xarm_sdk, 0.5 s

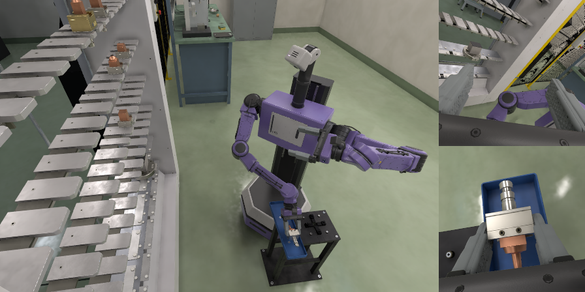R 416 249 573, 47 47 -75, 71 -71 0, 52. L 445 151 1157, 7 -99 -14, -91 -12 39, 94. Camera 1131 328 1706, -59 -46 -66, -61 79 0
right.set_servo_cartesian([416.0, 249.3, 572.9, 179.8, -41.4, 45.2])
right.set_gripper_position(470)
left.set_servo_cartesian([445.1, 150.5, 1156.5, 110.0, -65.3, -14.0])
left.set_gripper_position(850)

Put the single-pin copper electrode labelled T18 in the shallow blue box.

right.set_servo_cartesian([415.9, 248.8, 541.6, 179.8, -41.8, 45.2])
right.set_gripper_position(377)
left.set_servo_cartesian([444.3, 150.0, 1157.0, 110.0, -65.4, -14.1])
